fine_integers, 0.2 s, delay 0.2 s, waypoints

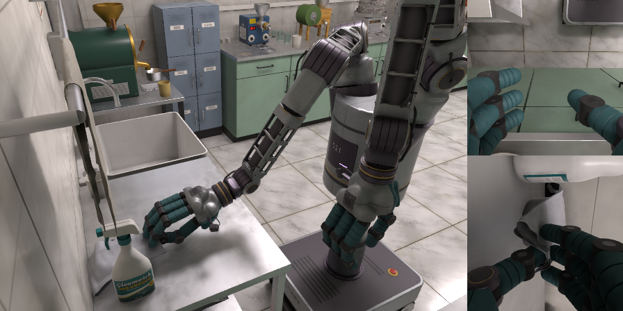R 938 44 930, 95 1 -32, 32 1 95, 1, tips 0 -13 232, 37 5 233, 0 16 237, -37 5 233. L 449 404 1006, 0 0 -100, -100 0 0, 69, tips 0 50 232, 37 -48 235, 0 -48 235, -37 -48 234. Camera 1034 856 1695, -36 -78 -52, -91 42 0
93787,4382,92964,14307,14559,10486,56,0,-1322,23249,3685,507,23274,0,1565,23662,-3685,470,23302,44891,40396,100605,22241,-22167,-29,6949,0,5021,23203,3685,-4787,23455,0,-4758,23472,-3685,-4763,23450

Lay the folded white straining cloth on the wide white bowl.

93805,4346,92981,14289,14601,10519,2968,0,-3106,23211,3685,2707,23453,0,2829,23477,-3685,2644,23469,44941,40337,100590,22242,-22172,-38,6899,0,5012,23194,3685,-4800,23448,0,-4794,23463,-3685,-4759,23441
